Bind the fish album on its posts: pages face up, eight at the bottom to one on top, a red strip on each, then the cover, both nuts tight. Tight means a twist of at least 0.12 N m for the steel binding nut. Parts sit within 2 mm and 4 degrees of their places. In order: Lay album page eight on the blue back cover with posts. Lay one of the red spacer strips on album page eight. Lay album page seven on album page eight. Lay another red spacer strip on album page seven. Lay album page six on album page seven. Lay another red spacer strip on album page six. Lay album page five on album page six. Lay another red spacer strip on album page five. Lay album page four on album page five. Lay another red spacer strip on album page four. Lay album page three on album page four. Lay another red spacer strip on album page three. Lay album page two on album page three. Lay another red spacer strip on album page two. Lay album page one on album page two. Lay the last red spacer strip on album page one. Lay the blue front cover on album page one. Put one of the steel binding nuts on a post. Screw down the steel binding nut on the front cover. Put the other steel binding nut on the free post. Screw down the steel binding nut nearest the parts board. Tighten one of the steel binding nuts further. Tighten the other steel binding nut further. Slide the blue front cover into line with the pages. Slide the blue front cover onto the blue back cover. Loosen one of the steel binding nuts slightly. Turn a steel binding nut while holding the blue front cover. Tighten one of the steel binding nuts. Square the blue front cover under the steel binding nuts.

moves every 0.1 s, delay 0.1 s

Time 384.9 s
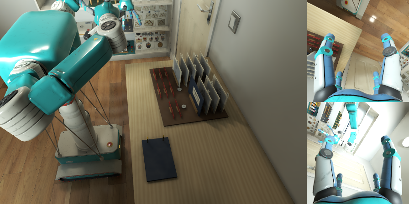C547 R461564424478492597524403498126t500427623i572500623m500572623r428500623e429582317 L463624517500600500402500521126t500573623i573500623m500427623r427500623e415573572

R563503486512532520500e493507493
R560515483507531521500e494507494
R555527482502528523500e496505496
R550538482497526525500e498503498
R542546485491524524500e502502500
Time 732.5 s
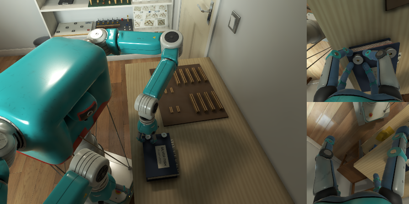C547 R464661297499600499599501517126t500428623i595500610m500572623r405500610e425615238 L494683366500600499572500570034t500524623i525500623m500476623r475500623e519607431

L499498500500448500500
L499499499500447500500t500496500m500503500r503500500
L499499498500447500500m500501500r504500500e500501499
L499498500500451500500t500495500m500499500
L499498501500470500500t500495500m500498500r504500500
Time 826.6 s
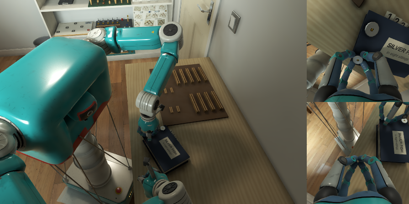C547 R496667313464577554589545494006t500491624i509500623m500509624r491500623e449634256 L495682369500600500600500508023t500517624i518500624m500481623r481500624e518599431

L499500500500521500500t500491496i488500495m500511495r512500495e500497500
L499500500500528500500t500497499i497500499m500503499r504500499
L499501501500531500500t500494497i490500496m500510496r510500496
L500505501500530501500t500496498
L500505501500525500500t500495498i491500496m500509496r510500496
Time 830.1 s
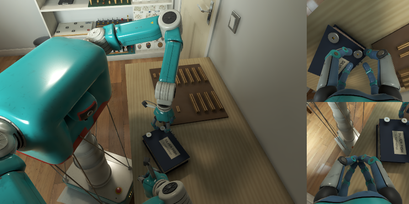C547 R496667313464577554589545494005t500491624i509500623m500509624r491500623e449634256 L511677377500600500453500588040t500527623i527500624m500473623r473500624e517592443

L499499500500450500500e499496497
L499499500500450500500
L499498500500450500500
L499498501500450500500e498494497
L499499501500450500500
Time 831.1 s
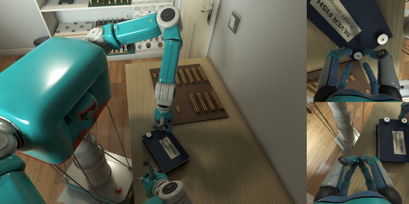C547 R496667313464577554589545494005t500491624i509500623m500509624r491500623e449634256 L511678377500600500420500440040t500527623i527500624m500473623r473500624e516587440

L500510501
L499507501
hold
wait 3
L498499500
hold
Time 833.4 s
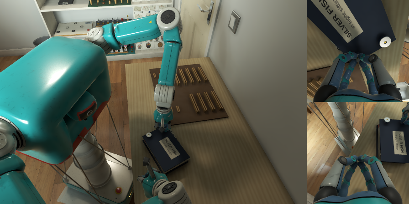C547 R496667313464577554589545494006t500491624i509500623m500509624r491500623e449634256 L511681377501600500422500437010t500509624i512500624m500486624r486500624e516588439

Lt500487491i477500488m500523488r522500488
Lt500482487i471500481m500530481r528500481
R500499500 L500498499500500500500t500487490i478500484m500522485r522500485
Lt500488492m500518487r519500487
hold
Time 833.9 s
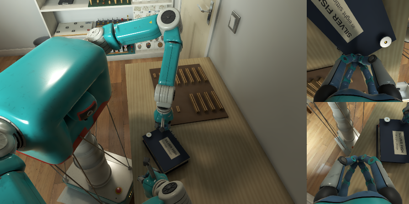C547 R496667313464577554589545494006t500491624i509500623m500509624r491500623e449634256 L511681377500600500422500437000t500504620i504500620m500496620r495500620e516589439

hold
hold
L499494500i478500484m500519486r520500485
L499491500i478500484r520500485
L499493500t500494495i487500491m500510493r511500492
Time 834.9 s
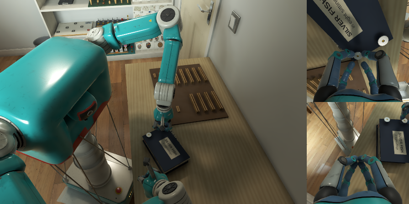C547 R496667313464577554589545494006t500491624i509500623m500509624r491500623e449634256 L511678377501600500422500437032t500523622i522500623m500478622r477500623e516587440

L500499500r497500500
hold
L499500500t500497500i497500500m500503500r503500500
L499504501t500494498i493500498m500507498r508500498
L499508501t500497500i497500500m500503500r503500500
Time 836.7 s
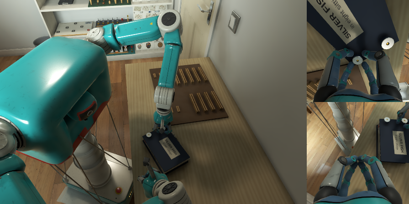C547 R496667313464577554589545494006t500491624i509500623m500509624r491500623e449634256 L511683377500600500422500437029t500521623i521500623m500479623r479500623e517590439

Lt500495500i495500500m500505500r505500500
Lt500495500i495500500m500505500r506500500
L500500500500500501500t500495500i495500500m500506500r501500499
Lt500494500i494500500
Lt500493499i494500499m500507499
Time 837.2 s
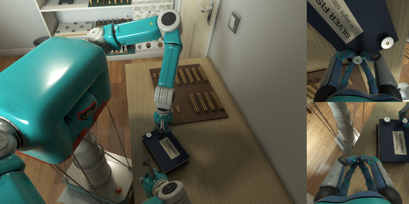C547 R496667313464577554589545494006t500491624i509500623m500509624r491500623e449634256 L511683377500600500422500437019t500515624i516500624m500483624r483500624e517590439

Lt500498499i495500499m500505499
L499501501500501500500t500494496i493500496m500508496r507500497
L499501501500512500500t500489494i486500493m500514493r514500494
L499501501500525500500t500485492i481500489m500519489r518500491
L499500501500521499500r516500493
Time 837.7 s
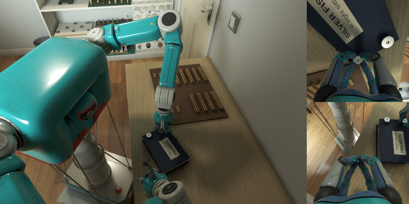C547 R496667313464577554589545494005t500491624i509500623m500509624r491500623e449634256 L511683377500600499418499443014t500514624i514500623m500486623r485500622e517591439

L498500501500510500500
Li483500491
hold
Lr515500492
L499500500500511500500e499497496
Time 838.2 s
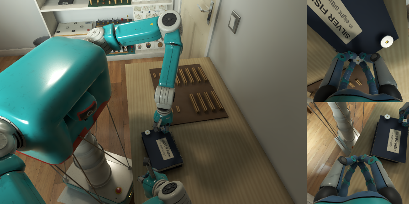C547 R496667313464577554589545494006t500491624i509500623m500509624r491500623e449634256 L511683377500600499409499459013t500513623i513500623m500487623r486500622e517591440

L499499500500525499500
L499499500500523499500
L499499500500511500500
L499501501t500487494i485500492m500516492r514500493
Lt500486493i482500490m500518490r515500492
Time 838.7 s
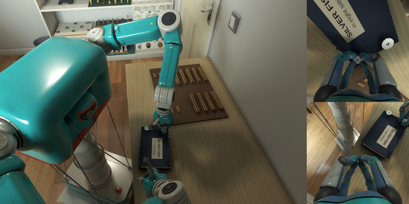C547 R496667313464577554589545494006t500491624i509500623m500509624r491500623e449634256 L511682377500600500401500483014t500513623i514500623m500486623r486500622e517590439

Lr515500492
L500501500500486500500m500518490
L500501500500468500500
L500501501500470500500i483500491
L501501501500486500500
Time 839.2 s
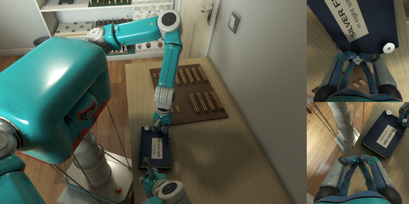C547 R496667313464577554589545494005t500491624i509500623m500509624r491500623e449634256 L510683377500600500407500463014t500512623i513500623m500485624r485500622e517591439

hold
hold
hold
L499502501500484500500t500484492i480500489m500520489r518500491
L499502501500470500500t500483490i478500487m500522487r519500489
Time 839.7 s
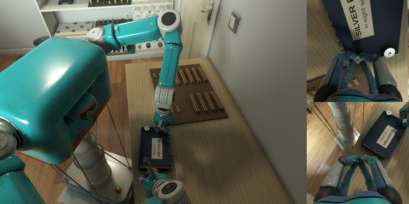C547 R496667313464577554589545494006t500491624i509500623m500509624r491500623e449634256 L511682377500600499412500452014t500513624i513500623m500486623r486500622e517590439

L500504501500465501500m500522487r518500490e499498495
L500498499500500500500t500492495i486500491m500513492r511500494
L499499499t500493497i487500493m500511494
L500500499r510500495
hold
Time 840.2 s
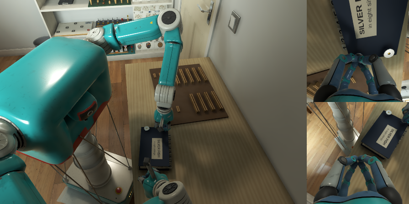C547 R496667313464577554589545494005t500491624i509500623m500509624r491500623e449634256 L511681377501600500417501444000t500504619i505500619m500496619r494500618e517589440

Lm500512492
L499500499t500492495i486500491m500512492r512500493
L499495500t500502504i502500504m500496505r496500505
L500492500t500512504i512500504m500487505r490500505
L500493500t500519502i519500502m500479503r482500503
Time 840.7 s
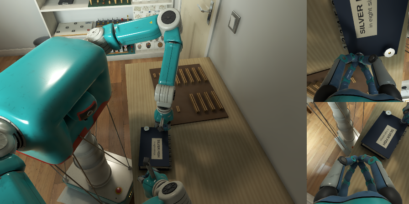C547 R496667313464577554589545494006t500491624i509500623m500509624r491500623e449634256 L511681377501600500417500444000t500505621i506500620m500496620r493500620e517589440

L500495500500502500500t500518500i517500500m500482501r484500501
L499497500500512500500
L498498500500524500500
L497498500500538500500e501503501
L497498499500548500500
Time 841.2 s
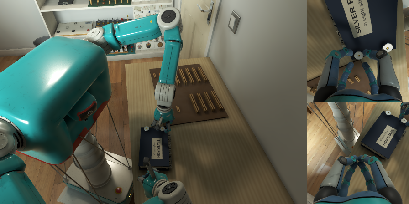C547 R496667313464577554589545494006t500491624i509500623m500509624r491500623e449634256 L511679377500600500408500460036t500525623i525500623m500476623r475500623e517589441

L498499499500552500500m500499500e501504500
L499499500500552500500
L500498501500552500500
L499499501500552500500e501503501
L499499500500553500500
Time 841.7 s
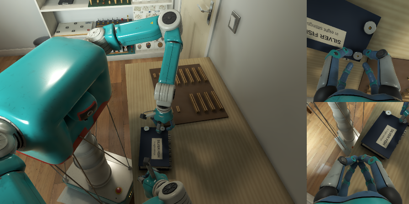C547 R496667313464577554589545494006t500491624i509500623m500509624r491500623e449634256 L510679377500600500415500552038t500525623i526500623m500474623r474500623e517592442

L499499500500553500500
L499499501499553500500e501504503
L499499500499553500500
L499499500500553499500
L499499500500552499500e500501499
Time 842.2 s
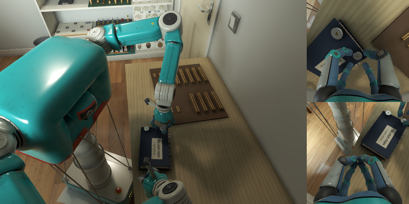C547 R496667313464577554589545494006t500491624i509500623m500509624r491500623e449633257 L510679377499600500499500600038t500525623i526500623m500474623r474500623e518593443

L500498500500552500500
L499498500500553500500
L499499501499553500500e501504503
L499499501499552500500
L499499500500552500500
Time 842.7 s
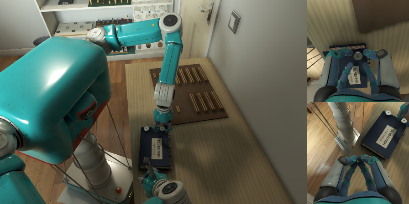C547 R496667313464577554589545494006t500491624i509500623m500509624r491500623e449633256 L510679377500600500584500555038t500525623i526500623m500474623r474500623e518595443

R499500500 L500499500500553500500e500501500
L500498500500553500500
L499498500499552499500
L499499500499548500500e500501500
L499501501500542500500
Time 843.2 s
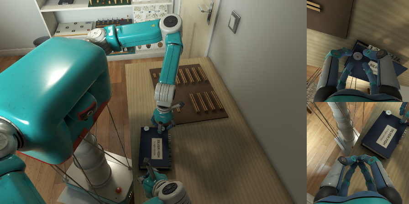C547 R496667313464577554589545494006t500491624i509500623m500509624r491500623e449634256 L510679377500600500591500459038t500525623i526500623m500474623r474500623e518597444

L499505500500526499500
L499508500500511500500
L499508501500504500500
L499506501
L499503500
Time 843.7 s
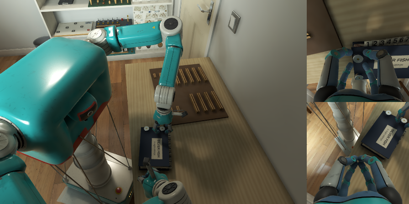C547 R496667313464577554589545494006t500491624i509500623m500509624r491500623e449634256 L510682377500600500566500425038t500525623i526500623m500474623r474500623e519599443

hold
hold
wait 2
L501499500t500497500i497500500m500504500r504500500
Lt500496500i496500500m500505500r505500500
L500499500500496500500t500496500m500505500r505500500
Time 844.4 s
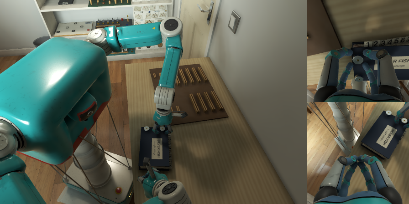C547 R496667313464577554589545494005t500491624i509500623m500509624r491500623e449634256 L510683377500600500566500425037t500525623i525500623m500475623r475500623e519599443

L499499500500480500500t500496500i496500500m500505500r505500500
L499499501500462500500t500496500i496500500m500505500r505500500
L500499501500454500500t500496500i496500500e500499500
L500499500501453500500t500499500i499500500m500502499r502500499
L499499500501453500500t500494498i491500497m500510496r510500496
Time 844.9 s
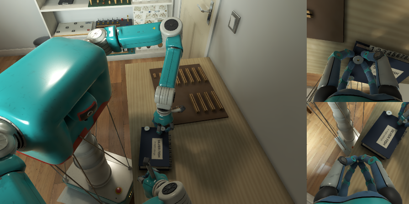C547 R496667313464577554589545494006t500491624i509500623m500509624r491500623e449634256 L511683377499600500593500464024t500519623i520500623m500482623r481500623e519599443

L499499500500453500500t500489494i484500492m500518491r517500491e500499500
L500499501500453500500t500486493i480500490m500521489r520500490
L500499501500453500500t500488494i484500491m500517490r517500491
L500499501501453500500t500489494i485500492m500516491r517500491e499496497
L500499501501456500500t500489495i486500493r516500492
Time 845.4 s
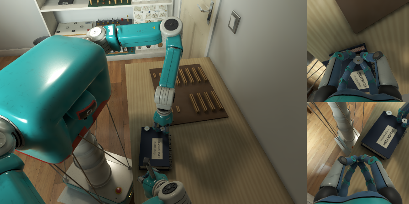C547 R496667313464577554589545494005t500491624i509500623m500509624r491500623e449633257 L510683377500600500587501550018t500516622i516500622m500485622r484500622e519599443

L499498501500472500500t500490495m500516492
L499498501500489500500i486500493
L499499501
Lt500490495i487500494m500516492r516500492
L499499501500496500500m500515492r515500492
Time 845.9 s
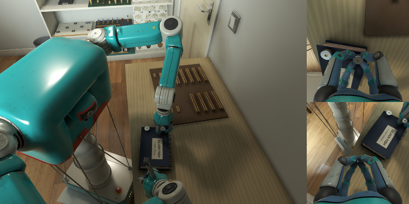C547 R496667313464577554589545494005t500491624i509500623m500509624r491500623e449634256 L511683377500600500558500581019t500517622i516500622m500484622r484500622e519598442

L499499501500475500500i488500494
L499499501500452500500
L499499501501443500500
L499499501501441500500e500498499
L499499501500440500500
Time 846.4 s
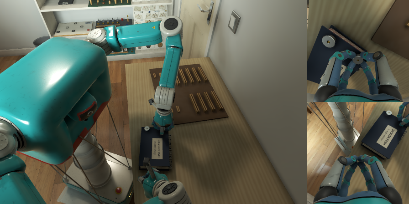C547 R496667313464577554589545494005t500491624i509500623m500509624r491500623e449634256 L511683377500600500504500600019t500517622i517500622m500484623r484500622e519598442

L499499501500441500500e499495498
L499499501500441500500
L499499501500441500500
L499498501500441500500i487499494m499516492r515499492
L498499500500441501500e500499499
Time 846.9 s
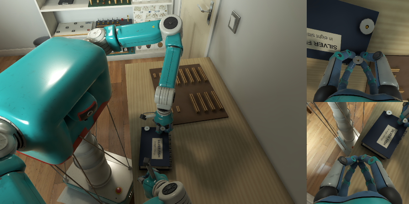C547 R496667313464577554589545494005t500491624i509500623m500509624r491500623e449634256 L511683377500600500411500546019t500517622i517500622m500484622r484500622e518596442

L498499500500441501500
L499498500500446500500
L499499500500467500500
L499499500500488500500i486500493
hold
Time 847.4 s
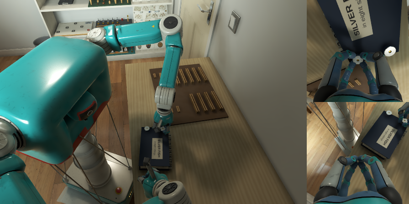C547 R496667313464577554589545494005t500491624i509500623m500509624r491500623e449634256 L511683377500600500411500454017t500516622i516500622m500485622r485500622e518596442

Li488500494m500514493r513500494
Lt500493497i490500496m500511495r510500496
L499498500t500497499i496500499m500504499r504500499
Lt500500499i500500499m500500499r500500499
Lt500501499i501500499m500499499r499500499
Lt500503499i502500499m500498499r498500499
Lt500504500i504500500m500497500r497500500
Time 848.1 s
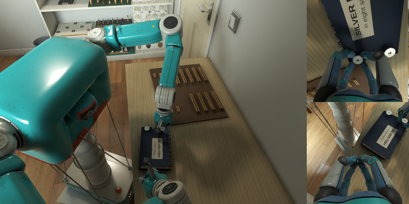C547 R496667313464577554589545494005t500491624i509500623m500509624r491500623e449634256 L511683377500600500412500452023t500518622i519500622m500482623r482500622e518596442

Lt500506501i507500501m500492501r493500501
Li505500501m500493501
Li504500501
Lt500502500m500498500
L499497500
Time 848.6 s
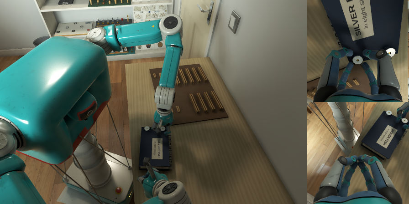C547 R496667313464577554589545494005t500491624i509500623m500509624r491500623e449634256 L511683377500600500412500452037t500525623i525500623m500475623r476500623e518596442

L499491500t500501500r499500500e498491498
L498484501e497487500
L494485501500503500500e498492502
R499499501 L488491501500509500500
R500500505500501500500 L480496500500524500500
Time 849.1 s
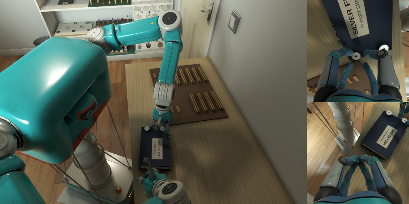C547 R496667313464577554589545494005t500491624i509500623m500509624r491500623e449634256 L509678377500600500410499456038t500526623i525500623m500474623r475500623e518592442

R501502511500502500500 L472499500500539500500
R502505520500504500500 L469501501500547500500e500499492
R504508528500506500500 L471500501500551499500e499497489
R504510532500506500500 L479499501500552500500
R504510533500506500500 L487499500500552500500
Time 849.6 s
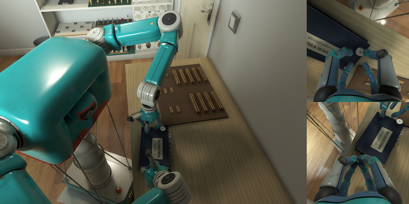C547 R498671323468576556588546488005t500491624i509500623m500509624r491500623e451636259 L495678377500600500406500534038t500526623i525500623m500474623r474500623e517591439

R504509532500507500500 L494499501500552500500
R503507527500506499500 L498499501500553500500e500500500
R502504518500504499500 L499499500500552500500
R501501510 L499499500500552500500
R500500504 L500498500500553500500e500500500
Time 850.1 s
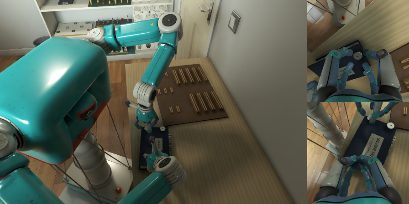C547 R500675337474577559587545480005t500491624i509500623m500509624r491500623e454640266 L493678377500600500478500597038t500526623i525500623m500474623r474500623e517592438

L500498500500553500500
L499498500500552500500
L499499501500552500500e500500500
L500499500499553500500
L499498500500553500500
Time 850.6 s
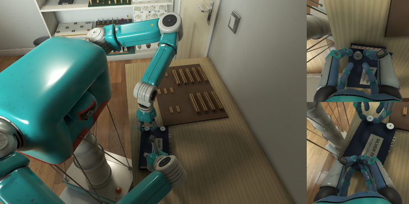C547 R500676338474577559587545480005t500491624i509500623m500509624r491500623e455641266 L493678377500600500570500571038t500526623i525500623m500474623r474500623e518593438

L499499501500552500500e500500500
L499499500500552500500
R499498500 L499498500500553500500
L499498500499553500500e500500501
L500499500499553500500
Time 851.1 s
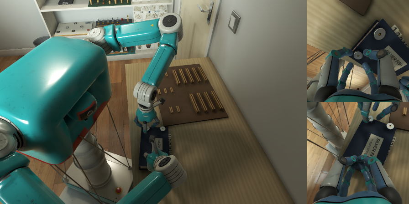C547 R500675338474577559587545480005t500491624i509500623m500509624r491500623e455641266 L493678377500600500598500479038t500526623i525500623m500474623r474500623e518593438

L499499500500552500500
L499499500500553500500e500499499
L499499500499552500500
L499499501499549500500
L499500501500543500500
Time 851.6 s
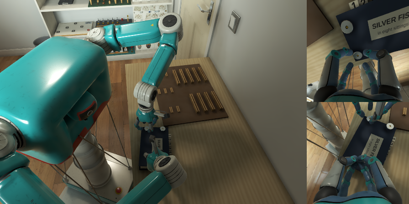C547 R500675338474577559587545480005t500491624i509500623m500509624r491500623e455640266 L493678377500600500536500407038t500526623i525500623m500474623r474500623e518593438

L500504500500528499500
L499508500500512500500
L499509501500504500500e501504498
L500508500e501503498
L499504500e500502497
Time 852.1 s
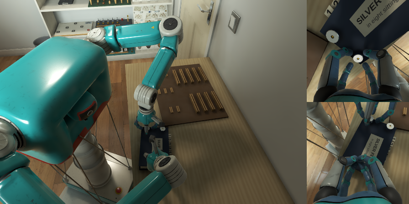C547 R500675338474577559587545480005t500491624i509500623m500509624r491500623e455641266 L493682377500600500500500400038t500526623i525500623m500474623r474500623e518596438

hold
hold
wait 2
L500499500t500497500i496500500m500504500r504500500
Lt500496500i495500500m500505500r505500500
L499498500t500496500i495500500m500505500
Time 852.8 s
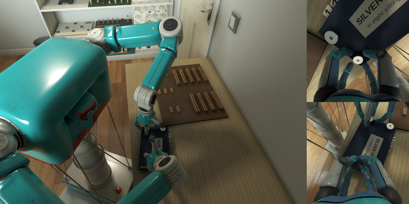C547 R500675338474577559587545480005t500491624i509500623m500509624r491500623e455641266 L493683377500600500501500400035t500524623i524500623m500476623r476500623e518596437

Lt500496500i495500500m500505500r505500500
Lt500496500i495500500m500505500r505500500
Lt500496500
Lt500497499i495500498m500506498r505500498
Lt500492497i487500494m500513494r513500494
L499499500500496500500t500488493i480500489m500519489r519500489
